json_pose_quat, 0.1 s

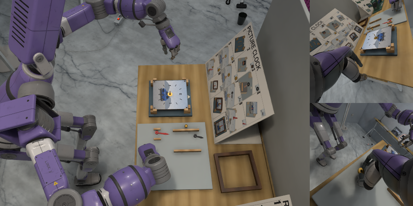R 431 -310 5, 0 0 -100, -17 98 0, 7, tips 18 31 106, 18 62 108, 6 43 65, -10 41 58. L 616 151 77, 0 -1 -100, -49 87 -1, 16, tips 15 -25 125, 15 -68 125, 6 -43 74, -10 -41 66. Base. Camera 441 -651 1043, 6 50 -86, 98 -18 -4
{"right": {"position": [0.431, -0.310, 0.005], "rotation": [0.000, -0.088, 0.996, -0.002], "gripper": 0.007, "thumb": [0.018, 0.031, 0.106], "index": [0.018, 0.062, 0.108], "middle": [0.006, 0.043, 0.065], "ring": [-0.010, 0.041, 0.058]}, "left": {"position": [0.616, 0.151, 0.077], "rotation": [0.000, 0.255, -0.967, 0.003], "gripper": 0.016, "thumb": [0.015, -0.025, 0.125], "index": [0.015, -0.068, 0.125], "middle": [0.006, -0.043, 0.074], "ring": [-0.010, -0.041, 0.066]}, "base": [0.000, 0.000, 0.000]}

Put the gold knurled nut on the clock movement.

{"right": {"position": [0.432, -0.309, 0.013], "gripper": 0.000, "thumb": [0.018, 0.036, 0.104], "index": [0.019, 0.056, 0.105], "middle": [0.006, 0.043, 0.064], "ring": [-0.010, 0.042, 0.056]}, "left": {"gripper": 0.015, "thumb": [0.015, -0.026, 0.125], "index": [0.014, -0.068, 0.125], "middle": [0.006, -0.044, 0.075]}}
